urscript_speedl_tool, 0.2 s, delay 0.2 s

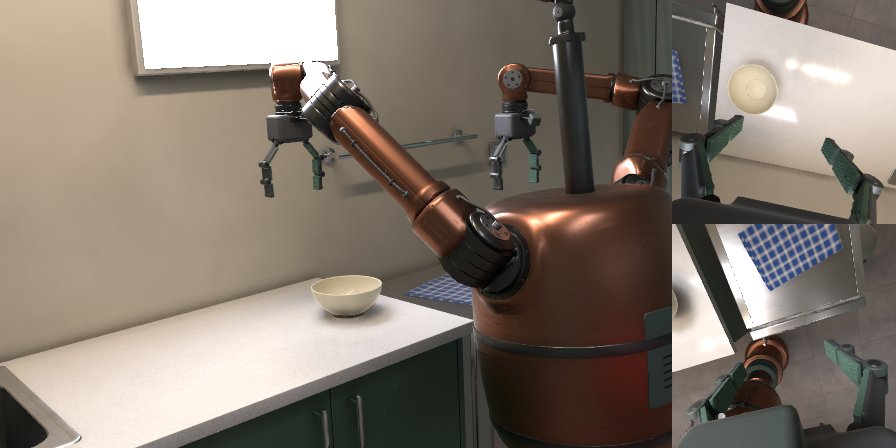R 443 292 1881, 0 100 0, 80 0 60, 127. L -117 254 1752, 0 100 -1, -80 -1 -60, 126. Camera 1494, -1 19 98, 100 7 0

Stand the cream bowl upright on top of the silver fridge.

speedl(in_tool([0.173, 0.019, 0.138, 0.00, -0.01, 1.61]), a=5) # right
rq_move(46) # right
speedl(in_tool([0.050, -0.036, 0.071, -0.33, 0.16, 1.29]), a=5) # left
rq_move(42) # left
